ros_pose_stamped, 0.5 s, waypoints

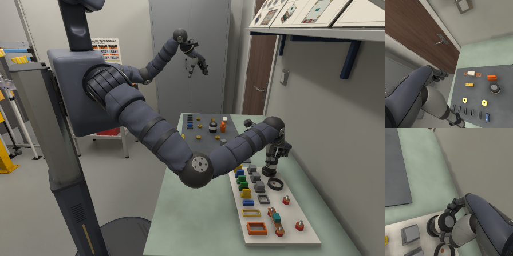R 585 -472 85, -1 0 -100, 99 15 0, 41, tips 15 18 124, 24 74 126, 6 74 125, -10 43 56, -22 42 51. L 616 69 339, 0 0 -100, -100 0 0, 96, tips 15 12 123, 21 -106 124, 4 -106 125, -13 -107 122, -28 -104 102. Base. Camera -74 -816 572, 53 72 -45, 81 -59 0
right_pose: {position: {x: 0.5852, y: -0.4721, z: 0.0847}, orientation: {x: -0.653, y: -0.757, z: 0.000, w: 0.004}}
right_gripper: {position: 0.0411}
right_thumb: {thumb_x: 0.0149, thumb_y: 0.0179, thumb_z: 0.1243}
right_index: {index_x: 0.0235, index_y: 0.0737, index_z: 0.1255}
right_middle: {middle_x: 0.0063, middle_y: 0.0745, middle_z: 0.1250}
right_ring: {ring_x: -0.0099, ring_y: 0.0430, ring_z: 0.0558}
right_little: {little_x: -0.0220, little_y: 0.0423, little_z: 0.0508}
left_pose: {position: {x: 0.6158, y: 0.0692, z: 0.3394}, orientation: {x: 0.707, y: -0.707, z: -0.001, w: 0.000}}
left_gripper: {position: 0.0960}
left_thumb: {thumb_x: 0.0150, thumb_y: 0.0120, thumb_z: 0.1231}
left_index: {index_x: 0.0211, index_y: -0.1056, index_z: 0.1242}
left_middle: {middle_x: 0.0040, middle_y: -0.1062, middle_z: 0.1253}
left_ring: {ring_x: -0.0126, ring_y: -0.1069, ring_z: 0.1215}
left_little: {little_x: -0.0281, little_y: -0.1044, little_z: 0.1022}
base: {forward: 0.0000, left: 0.0000, turn_left: 0.000}

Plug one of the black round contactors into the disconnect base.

right_pose: {position: {x: 0.5847, y: -0.4703, z: 0.0770}, orientation: {x: -0.653, y: -0.757, z: 0.004, w: 0.000}}
right_gripper: {position: 0.0263}
right_thumb: {thumb_x: 0.0161, thumb_y: 0.0351, thumb_z: 0.1212}
right_index: {index_x: 0.0226, index_y: 0.0654, index_z: 0.1242}
right_middle: {middle_x: 0.0061, middle_y: 0.0661, middle_z: 0.1228}
right_ring: {ring_x: -0.0103, ring_y: 0.0424, ring_z: 0.0560}
right_little: {little_x: -0.0215, little_y: 0.0419, little_z: 0.0511}
left_pose: {position: {x: 0.6152, y: 0.0697, z: 0.3397}, orientation: {x: 0.707, y: -0.707, z: 0.000, w: 0.000}}
